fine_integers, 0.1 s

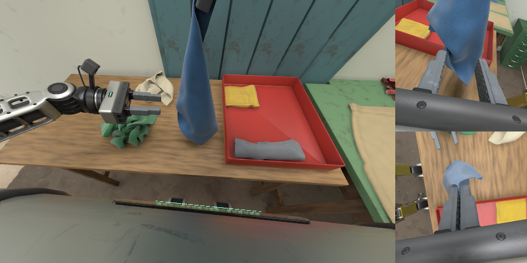R 379 19 1209, 6 37 -93, 99 11 11, 2. L 357 144 998, 19 -96 -21, -98 -20 0, 40. Base. Head 5 58. Camera 108 6 1269, 53 5 -85, 9 -100 0
37944,1931,120949,-19096,-21882,-4813,196,35738,14374,99768,15218,-12434,12318,3960,0,0,0,882,10109

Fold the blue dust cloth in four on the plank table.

37948,1863,120975,-17457,-23470,-4710,330,35921,14694,99758,15083,-12425,12307,3960,-6,1,-3,877,10109
